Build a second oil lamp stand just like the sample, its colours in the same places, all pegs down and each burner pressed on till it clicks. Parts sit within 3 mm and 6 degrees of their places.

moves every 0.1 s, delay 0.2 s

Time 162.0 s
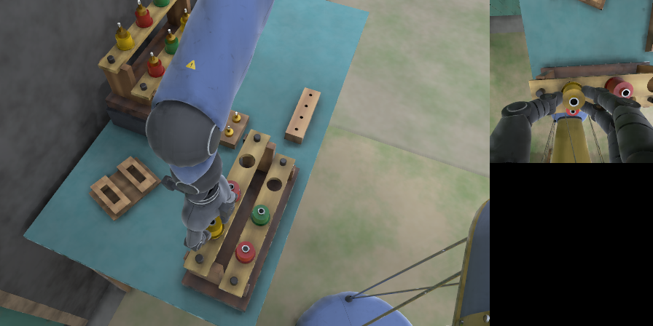C560 R486681317502600503547496588028t500476676i515527678m485526678e520548403

R501501498
Rt500522491i500480493
hold
hold
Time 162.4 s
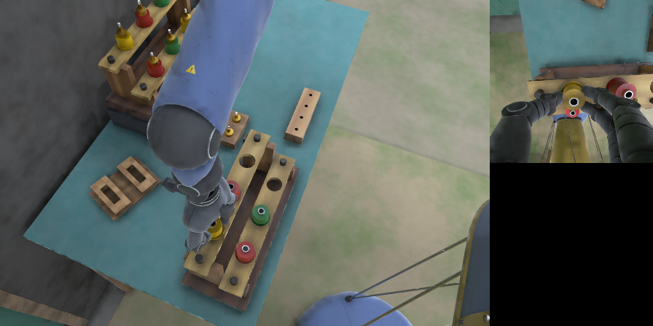C560 R486683317502600503547496588028t500476676i515526678m485526678e519549403

R500503499
R500508499
R500507499
R500503499
hold
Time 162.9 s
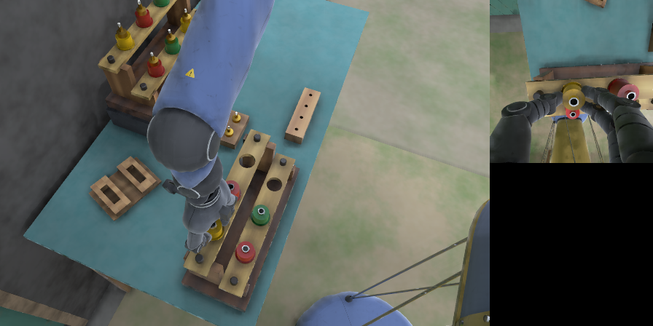C560 R486685317502600503547496588028t500476676i515526678m485526678e519551403

hold
Rt500511496i500490497m500490497
Rt500501500i500499500m500499500
Rt500498500i500501500m500501500
Rt500497500i500503500m500503500
Rt500497500i500504500m500504500
Rt500491500i500508500m500508500
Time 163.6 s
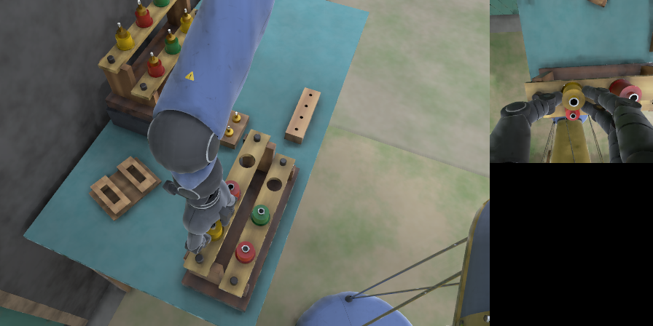C560 R486686317502600503547496588032t500474676i515528678m485527678e519552403

Rt500488500i500510500m500511500
Ri500507500m500508500
Rm500504500
hold
